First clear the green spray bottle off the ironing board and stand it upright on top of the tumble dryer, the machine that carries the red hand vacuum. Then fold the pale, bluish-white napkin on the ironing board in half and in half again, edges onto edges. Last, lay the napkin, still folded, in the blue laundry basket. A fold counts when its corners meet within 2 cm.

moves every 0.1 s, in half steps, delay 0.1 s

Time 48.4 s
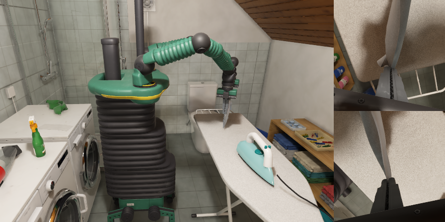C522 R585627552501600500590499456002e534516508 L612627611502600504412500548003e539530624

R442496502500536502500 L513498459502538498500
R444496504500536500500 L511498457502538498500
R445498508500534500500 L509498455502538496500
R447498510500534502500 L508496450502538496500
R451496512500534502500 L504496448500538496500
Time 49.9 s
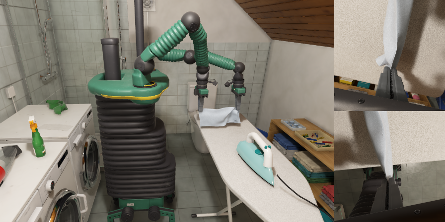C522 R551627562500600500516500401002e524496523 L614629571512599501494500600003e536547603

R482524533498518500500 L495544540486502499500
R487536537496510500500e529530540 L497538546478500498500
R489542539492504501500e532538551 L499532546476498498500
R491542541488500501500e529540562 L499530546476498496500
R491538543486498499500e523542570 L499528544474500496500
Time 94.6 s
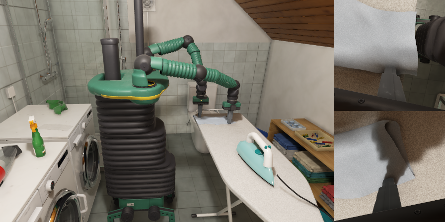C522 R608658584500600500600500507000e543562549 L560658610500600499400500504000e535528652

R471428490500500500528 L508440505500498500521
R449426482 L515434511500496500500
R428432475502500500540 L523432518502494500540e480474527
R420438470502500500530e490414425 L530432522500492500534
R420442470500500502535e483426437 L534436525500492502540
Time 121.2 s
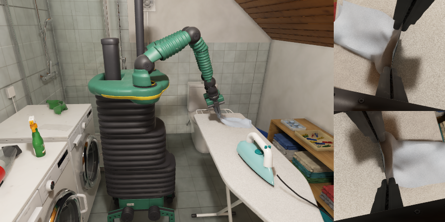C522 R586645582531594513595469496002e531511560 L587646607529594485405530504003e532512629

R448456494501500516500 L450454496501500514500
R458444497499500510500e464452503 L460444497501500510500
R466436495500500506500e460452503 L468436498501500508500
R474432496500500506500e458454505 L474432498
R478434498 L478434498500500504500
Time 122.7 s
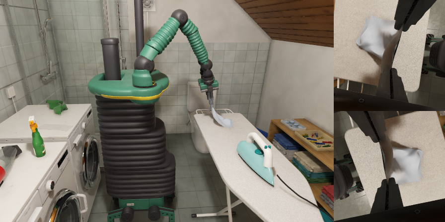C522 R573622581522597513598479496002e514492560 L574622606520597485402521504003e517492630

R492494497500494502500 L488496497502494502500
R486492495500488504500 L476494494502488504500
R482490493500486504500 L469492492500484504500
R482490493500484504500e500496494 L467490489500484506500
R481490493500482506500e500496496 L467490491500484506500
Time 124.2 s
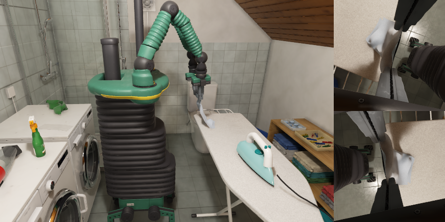C522 R553611577507599516598490520002e502482557 L548612601512599488403510480003e499480623

hold
L498498500
hold
hold
hold
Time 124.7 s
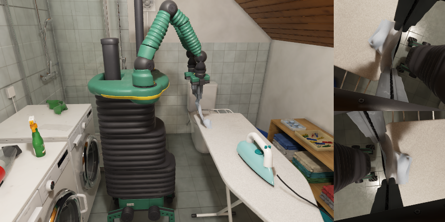C522 R552611576506599515598491520002e500482556 L547611600511599488402508480003e497479623

R488516495500506504500 L494518498500506504500
R483538491499512508500 L494540494499512508500
R485552489499516510500 L501554490499518512500
R489556489499518512500e550530502 L507556490499520512500
R495550490501520514500 L511552491499520512500
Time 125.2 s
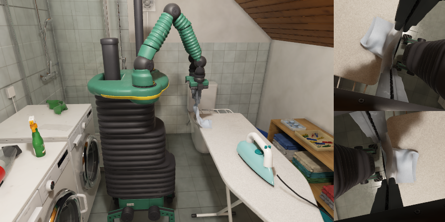C522 R549621574500599514600498509002e508487558 L547622599502599487400500492003e509487623

R501542488501520512500 L517544491499520512500
R509536489501520512500 L525536490499518512500
R515534489501518512500 L531534490501518512500e549554488
R521534490501518512500 L537534491501518512500e547558483
R525534490501518512500 L539534489501518512500
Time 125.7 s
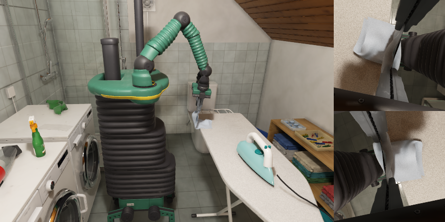C522 R551631572492598515599510493002e517495560 L554632596488599488401489508003e521497623

R525534492501518512500 L541534491501518510500
R525534492501516512500 L541532491501516510500
R527536492503516510500 L539532491503514510500
R529538494503516510500 L537532491503514510500
R529536494503514510500 L537532493503512508500
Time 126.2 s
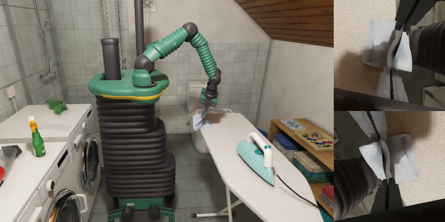C522 R559642570483597519595521478002e528508560 L565642594475597492405478522003e532515619

R525532494503510508500 L535530493501510508500
R520528496504508506500 L527528494502508506500
R518526497502506506500 L520524496502506506500
R516526497502504506500 L520522496502504506500
R516526497502504506500 L520522496502504506500
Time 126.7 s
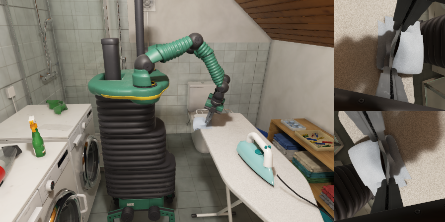C522 R566652568476594523591530471002e537523559 L574650592467594496410469529003e539537615

R516524497504504506500 L520520496502504504500
R514520497504504504500 L518518497502502504500
R510514497 L508510499
L502506500
R500504500498500500500 L502506500500502498500
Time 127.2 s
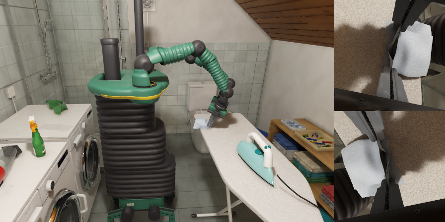C522 R569656568473593526589535469003e540530556 L577654591463593498411465530003e539550613

R500504500
hold
R500506498498500498500
R502504500
R504504500 L504502500
R508504503 L508500501
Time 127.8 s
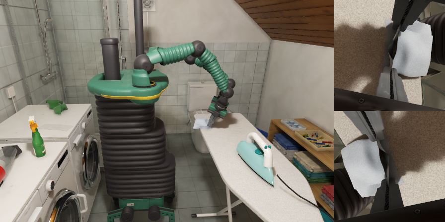C522 R569655568472593526588535469003e540531556 L577654591462593499412465531003e539551613

R512504503 L510500501
R512504503 L510500503
R508504503
hold
hold
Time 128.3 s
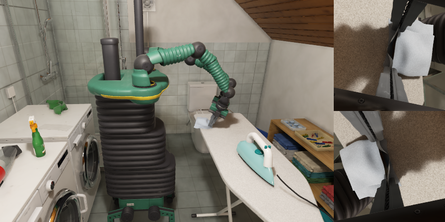C522 R571656568472592525588536470004e541533557 L579654591463593499412465531003e539552613

R502500500498500496510 L500498500500500498510
R502498500498500496512 L500496500500500500512
R498496502 L500494500
R498490502 L500490500
R506484500 L502484500
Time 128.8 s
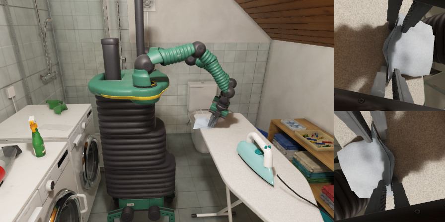C522 R572656568473593525589534469016e540532557 L580653591463593499412465531015e539552613

R514480497500500500500 L506478498500498498504
R523478494 L510476499
R527476492 L512472499498496496507
R519472491498496496500 L504470504498494494500
R503468490497490492496 L493466512499490490513
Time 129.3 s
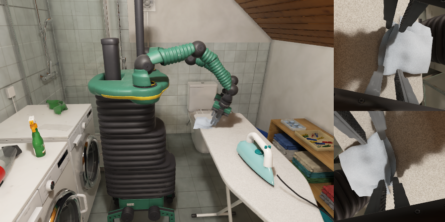C522 R577651567473593525589534469016e540531556 L583649591464593498411466530026e539550613

R485462487495484486500 L481464517499484486500
R475458484495480484497 L472462520497480484512
R471456482493478481500e470432504 L468462524497480482500
R469456484493478481500 L468464524497480482513
R469456482493478481500 L470464524497480482500
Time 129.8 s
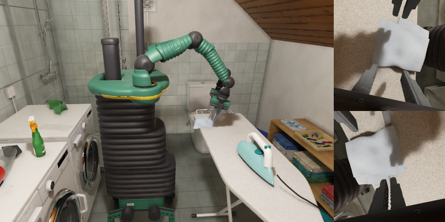C522 R574642563482597517596521482007e534517558 L579640595478597492404479517050e536523619

R471456482493478481493 L470462522497480484511
R471458484491478483500 L470464522499480484500
R473460486493480485500 L472468520499482486506
R479468488495484488500 L477474516499486488500
R485476491497488492500 L483480513499490492500
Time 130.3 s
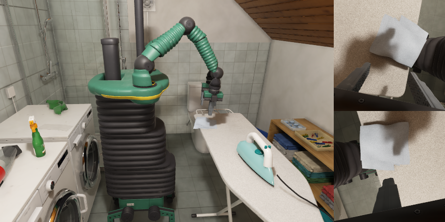C522 R566631559496599509600504501000e523500558 L572631601496599487400496498080e526503625

R492488493496494496500 L491488507
L498496502500498500500
R500498500500500500500
hold
hold
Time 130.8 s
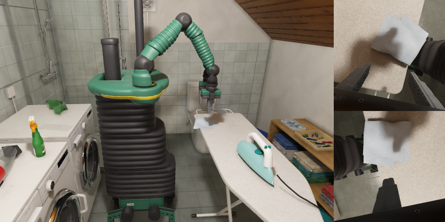C522 R565628558500600507600500506000e520496558 L570629603501599487400500493080e523499626

R498516504498500500500 L497512482494500500480
R499540510494500500500 L501530462490500499460
R503562516490500499500 L504550442484502499460
R504574520488500499500e529560538 L505560430480502497460
R505572518490500499500e530558528 L505560436482500497460
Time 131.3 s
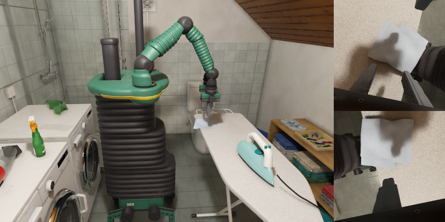C522 R565636560500600503600500506000e523502563 L570635595500598480400499494047e527505627

R501562514492500497500e525552520 L502554448486500497467
R498552506 L499548464490500497500
R498544502498500498500 L498544478
R498536500 L499540488
R500530502 L499534492
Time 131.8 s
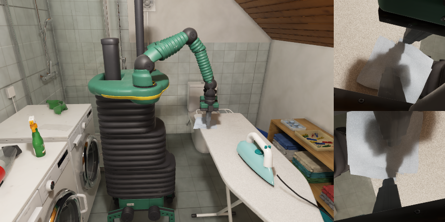C522 R566653563500600497600500506000e529516568 L571651583502595470400500494000e535519627

R498516500 L498518496
L498504498
hold
hold
L498496500
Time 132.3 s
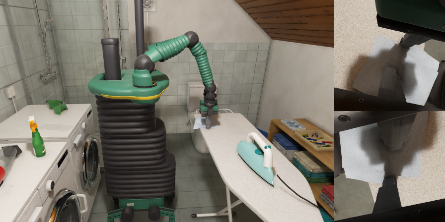C522 R566658563501600497600500506000e531519568 L571656582502595469400500494000e537523627

hold
hold
hold
R498498500 L498496502
hold
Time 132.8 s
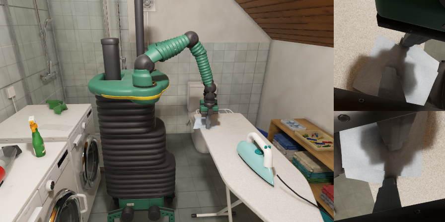C522 R566658563501600497600500506000e531519568 L571656582502595469400500494000e537523627

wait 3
L498498498
R498498498 L498500498
R498500498
R498502500 L498500500
hold
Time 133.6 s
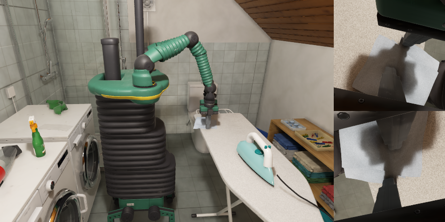C522 R566658563501600497600500506000e531519568 L571656582502595469400500494000e537523627

R498500500 L498500498
R498500500 L498500498
R498500500
R498502500 L500500498
hold
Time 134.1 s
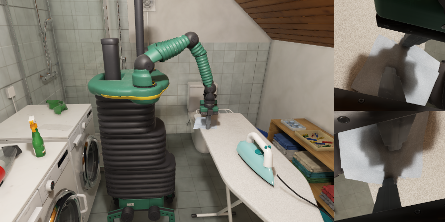C522 R566659563501600497600499506000e531520568 L571657582502595469400500494000e537524627

R502500500 L498500500
R508500501 L498500500
R512500501
R514500499 L500500498
R516500499
